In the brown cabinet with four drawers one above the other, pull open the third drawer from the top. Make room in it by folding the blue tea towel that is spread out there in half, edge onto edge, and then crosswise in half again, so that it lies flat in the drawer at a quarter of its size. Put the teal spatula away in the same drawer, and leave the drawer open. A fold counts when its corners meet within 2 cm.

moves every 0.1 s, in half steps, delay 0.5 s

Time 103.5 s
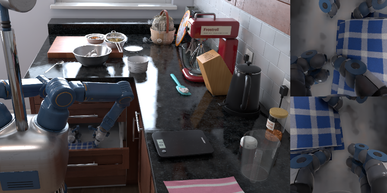C527 R430797683454585526503473596029t500474616i515525618m485525618e476688630 L403800682560575529525517405003t500497611i515472596m485472595e372687639

R520480470t500501500 L530492503506496495500t500503502
R510488482 L518496501
R504496495 L506498500
hold
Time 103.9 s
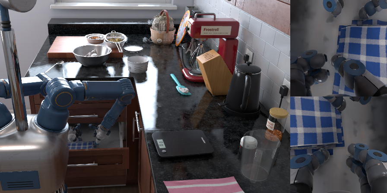C527 R432793681454585526503472596031t500472616i515525618m485525618e478684628 L406796682560574531526518405003t500498612i515472596m485472595e373684639

hold
Rt500501500
Rt500507501i500500501m500500501
Rt500520499i499499503m500499503
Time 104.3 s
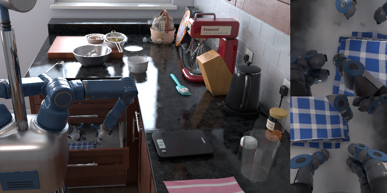C527 R435789676454585526503472596030t500473616i515525618m485525618e482679624 L411795683561572534529520406006t500501614i515472596m485472595e375684637

Rt500532493i498499506m500499506
Rt500531490i497501506m500501506
Ri498498503m500498503
hold
Rt500506496i500497500m500498500
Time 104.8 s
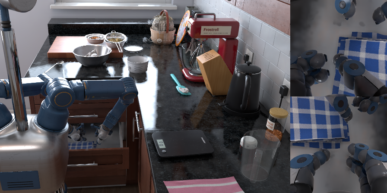C527 R435789676454585526503472596028t500475617i515525618m485525618e482680623 L411795683561572534529520406006t500501615i515472596m485472595e375684637

Rt500501500i500498498m500498498
Rt500496503i502498490m500498490
Rt500492506i503501478m500501478
Rt500493505i503505474m500504474
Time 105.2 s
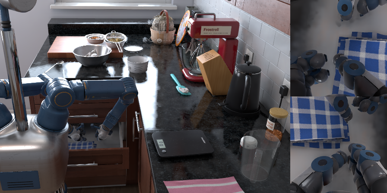C527 R435789676454585526503472596000t500506609i512526624m485526624e482680623 L411795683561572534529520406006t500501615i515472596m485472595e375684637

Rt500497502i501508479m500506481
Rt500496503m500506491
Ri500503495m500504497
Ri500502498m500504498
